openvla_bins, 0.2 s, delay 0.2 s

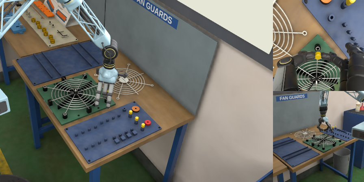R -163 14 1701, -11 80 59, -16 57 -81, 12, tips 0 -20 157, 30 95 177, 0 15 160, -30 103 173. Camera 1164, 11 -77 -63

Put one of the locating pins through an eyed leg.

127 133 132 129 128 128 1 128 128 128 128 128 128 128 128 128 128 128 128
